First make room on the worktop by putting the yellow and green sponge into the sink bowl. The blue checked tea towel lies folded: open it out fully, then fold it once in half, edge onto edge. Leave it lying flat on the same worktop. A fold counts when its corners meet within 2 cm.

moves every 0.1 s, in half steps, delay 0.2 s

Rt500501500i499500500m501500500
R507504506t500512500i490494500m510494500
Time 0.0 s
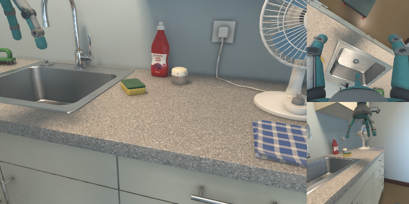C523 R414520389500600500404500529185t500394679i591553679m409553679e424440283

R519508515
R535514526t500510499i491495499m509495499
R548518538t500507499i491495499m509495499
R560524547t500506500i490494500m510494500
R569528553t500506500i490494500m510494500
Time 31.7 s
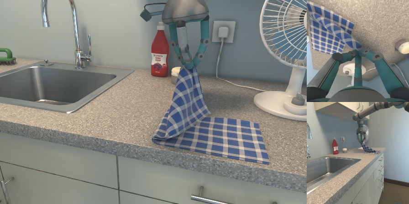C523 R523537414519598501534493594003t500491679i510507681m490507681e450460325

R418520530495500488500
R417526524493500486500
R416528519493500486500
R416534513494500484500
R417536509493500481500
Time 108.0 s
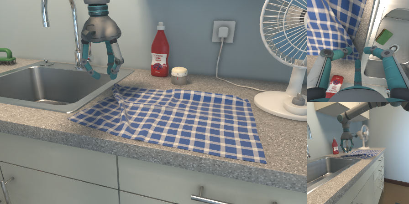C523 R462553435503600504426500568042t500469679i526515679m473516679e433461331

R479500430493532511500
R479500430496532509500
R479502430496532509500
R482504429495532511500
R482506429495532511500
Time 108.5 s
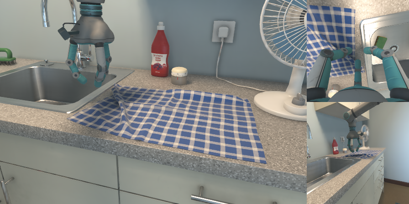C523 R456553416494600499450498587042t500469679i526515679m473516679e432452318

R481506431496530509500
R483506433494530509500
R486504444496526507500
R489504456497520505500
R490502466497514505500
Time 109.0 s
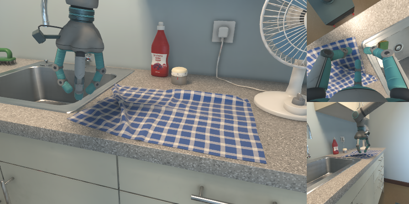C523 R451555397485599499478497597042t500469679i526515679m473516679e431446303

R494502478497510503500
R497500489
hold
hold
hold
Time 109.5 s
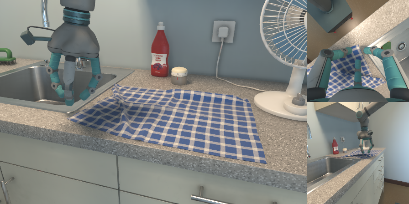C523 R449555392483598499486499599042t500469679i526515679m473516679e431445299

R499502504504500499500
R498504506511500497500
R496504507517502492500
R496506509521502491500
R495510511525502490500
R494512513528502487500
R495510511526502488500
